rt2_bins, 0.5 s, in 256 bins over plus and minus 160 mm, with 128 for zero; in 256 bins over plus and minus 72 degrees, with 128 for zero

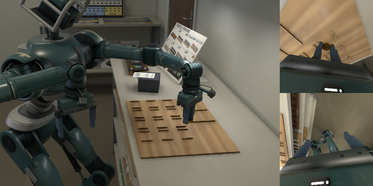R 320 -273 939, 0 0 -100, -44 -90 0, 110. L 601 87 878, 0 0 -100, -29 -96 0, 25. Base. Camera 942 -1117 1513, -39 84 -39, 90 43 3

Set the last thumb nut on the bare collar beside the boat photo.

0 128 128 128 128 128 128 0 128 129 170 128 128 128 219 128 128 128
